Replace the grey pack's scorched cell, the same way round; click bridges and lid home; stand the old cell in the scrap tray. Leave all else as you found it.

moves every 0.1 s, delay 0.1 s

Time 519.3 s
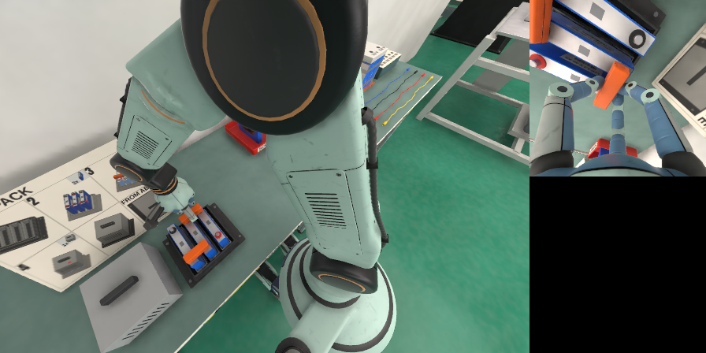C558 R442635304502600497434503575011t500471646i505503646m495503646e504516286

R500503500
R500506500
R501508500
R501509499
R501506500
R501503500
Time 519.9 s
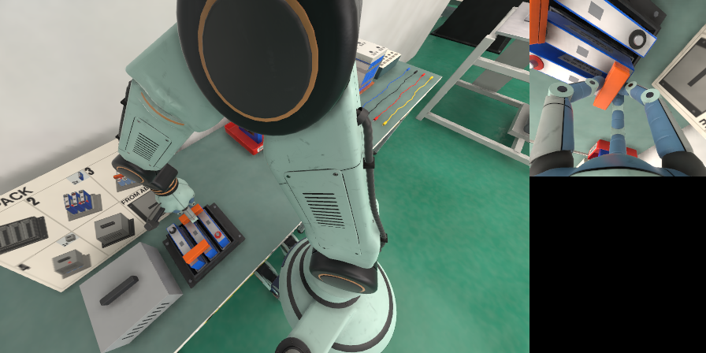C558 R441636304502600497434503575011t500472645i505503646m496503646e503516286

R501502500
R500500500
R500499500
hold
hold
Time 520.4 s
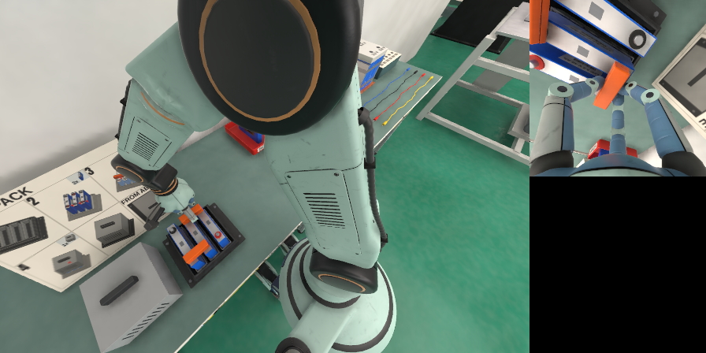C558 R441636304502600497434503575011t500472645i505503646m496503646e503516286

Rt500489500i501500498m499500498
Rt500483500i508504501m492504501
R501500500t500483500m492504501
Rt500491500
Rt500503501m496502501
Rt500506501m498501500
